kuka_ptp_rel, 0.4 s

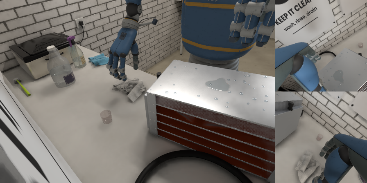R joints 129 -2 6 119 1 26 -7, 636 -188 116, -1 0 -100, 99 17 -1, 92, tips 27 16 198, 37 133 200, 7 133 200, -22 135 194. L joints 170 6 -5 125 -4 -7 -4, 599 324 425, 0 0 -100, -100 0 0, 154, tips 26 17 196, 37 -167 198, 7 -168 200, -22 -169 194. Torso joints 330. Camera 1143 450 595, -52 -60 -61, -70 71 -11

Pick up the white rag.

R: PTP_REL {A1 -0.86, A2 -0.20, A3 0.02, A4 -0.42, A5 0.08, A6 0.46, A7 0.04}
R: GRIP(84.0)
R: SET_thumb({thumb_x 0.1, thumb_y 3.2, thumb_z 0.0})
R: SET_index({index_x -0.1, index_y -1.8, index_z 0.0})
R: SET_middle({middle_x 0.0, middle_y -1.4, middle_z 0.0})
